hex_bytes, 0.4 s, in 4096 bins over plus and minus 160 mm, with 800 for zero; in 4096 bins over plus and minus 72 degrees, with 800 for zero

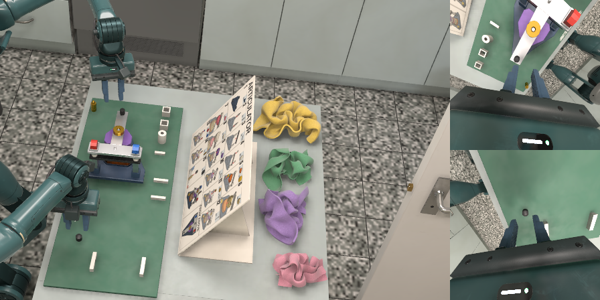R -219 1470 1022, 0 100 0, 100 0 -5, 32. L -165 1360 1370, 3 99 -11, -97 0 -26, 28. Base. Camera 1543, 8 75 66, 99 -10 0

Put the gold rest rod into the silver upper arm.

800800800800800800B5144D9128C481A79E6E1BEF800800800
